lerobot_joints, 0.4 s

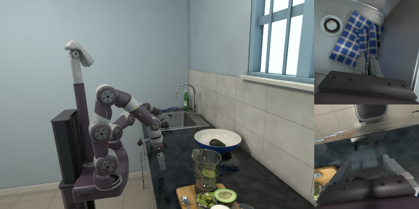R joints -15 -3 7 133 -3 36 17, 332 -122 972, 14 0 -99, 0 100 0, 94. L joints 50 72 -8 55 29 48 118, 522 616 831, 45 -3 -89, 9 -99 8, 15. Torso joints 628. Camera 213 -1038 1513, 12 96 -24, 99 -14 -6
{"right_j1.pos": -15.1, "right_j2.pos": -2.9, "right_j3.pos": 6.7, "right_j4.pos": 132.8, "right_j5.pos": -3.2, "right_j6.pos": 35.7, "right_j7.pos": 17.4, "right_grip.pos": 100, "left_j1.pos": 50.1, "left_j2.pos": 72.5, "left_j3.pos": -7.9, "left_j4.pos": 55.0, "left_j5.pos": 29.5, "left_j6.pos": 47.6, "left_j7.pos": 118.2, "left_grip.pos": 16, "t1.pos": 628.0}

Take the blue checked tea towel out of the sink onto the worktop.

{"right_j1.pos": -15.1, "right_j2.pos": -2.9, "right_j3.pos": 6.7, "right_j4.pos": 132.8, "right_j5.pos": -3.2, "right_j6.pos": 35.7, "right_j7.pos": 17.4, "right_grip.pos": 100, "left_j1.pos": 49.9, "left_j2.pos": 74.8, "left_j3.pos": -8.2, "left_j4.pos": 52.5, "left_j5.pos": 29.6, "left_j6.pos": 49.3, "left_j7.pos": 119.2, "left_grip.pos": 32, "t1.pos": 628.0}
